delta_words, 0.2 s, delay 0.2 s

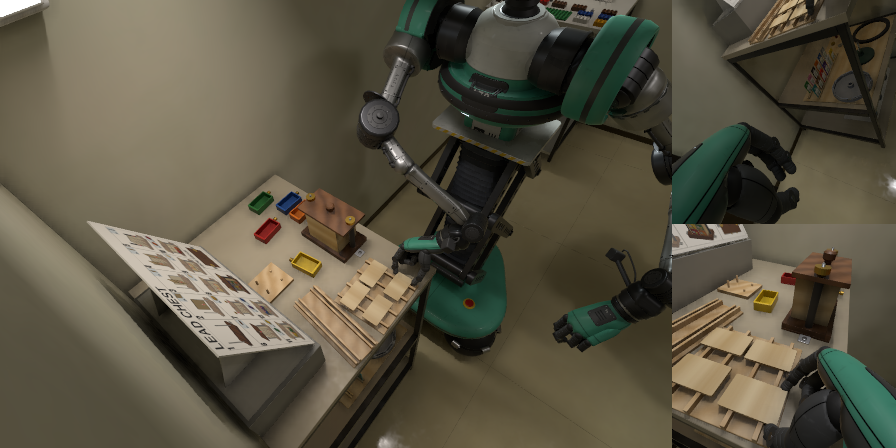R 103 849 500, -31 86 -40, -79 0 61, 25, tips 15 19 124, 15 74 125, 7 44 63, -10 42 56, -22 42 51. L 457 867 336, 0 100 0, 98 0 18, 13, tips 15 -33 124, 24 -61 125, 7 -61 125, -10 -40 66, -21 -39 60. Base. Camera 1672, -7 78 63, 100 9 0

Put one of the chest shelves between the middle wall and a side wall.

R right 1 up 9 away 1 close 15t501511498i501488498m500500500r500500500l501499501 L right 0t500500500i501499500m500500500r500500500l500500500 B500500500
